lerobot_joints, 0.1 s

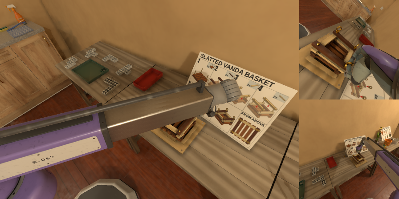R joints 37 81 299 32 -99 -119, 670 -347 878, 0 0 -100, 13 99 0, 0, tips 17 38 104, 19 56 103, 6 36 87, -8 32 78, -18 32 70. Torso joints 697. Base. Camera 228 -480 1485, 51 45 -73, 54 -83 -14
{"j1.pos": 36.5, "j2.pos": 81.3, "j3.pos": 299.3, "j4.pos": 32.1, "j5.pos": -99.5, "j6.pos": -118.6, "grip.pos": 0, "thumb_x.pos": 17.3, "thumb_y.pos": 38.4, "thumb_z.pos": 104.5, "index_x.pos": 19.2, "index_y.pos": 56.1, "index_z.pos": 103.4, "middle_x.pos": 6.1, "middle_y.pos": 36.3, "middle_z.pos": 86.8, "ring_x.pos": -8.4, "ring_y.pos": 31.6, "ring_z.pos": 78.4, "little_x.pos": -18.4, "little_y.pos": 32.4, "little_z.pos": 70.2, "t1.pos": 697.0, "forward.pos": 0.0, "left.pos": 0.0, "turn_left.pos": 0.0}

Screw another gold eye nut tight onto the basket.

{"j1.pos": 38.0, "j2.pos": 81.0, "j3.pos": 261.9, "j4.pos": 36.2, "j5.pos": -88.0, "j6.pos": -102.4, "grip.pos": 0, "thumb_x.pos": 17.2, "thumb_y.pos": 38.4, "thumb_z.pos": 103.5, "index_x.pos": 19.2, "index_y.pos": 56.1, "index_z.pos": 102.4, "middle_x.pos": 5.7, "middle_y.pos": 36.8, "middle_z.pos": 86.8, "ring_x.pos": -8.4, "ring_y.pos": 31.6, "ring_z.pos": 78.3, "little_x.pos": -18.0, "little_y.pos": 32.5, "little_z.pos": 69.9, "t1.pos": 697.0, "forward.pos": 0.1, "left.pos": -0.1, "turn_left.pos": 0.0}
